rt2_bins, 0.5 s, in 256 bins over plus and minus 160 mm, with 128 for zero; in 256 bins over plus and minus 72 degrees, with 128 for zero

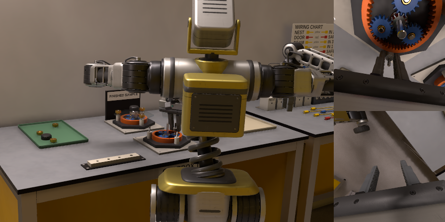R 319 -330 1021, 0 0 -100, 100 0 0, 50. L 403 80 897, 18 -10 -98, 49 87 0, 19. Base. Camera -1325 172 1409, 97 -3 -25, -2 -100 4

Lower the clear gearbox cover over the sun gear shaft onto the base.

0 141 126 126 127 128 135 139 128 128 135 128 128 128 197 128 128 128
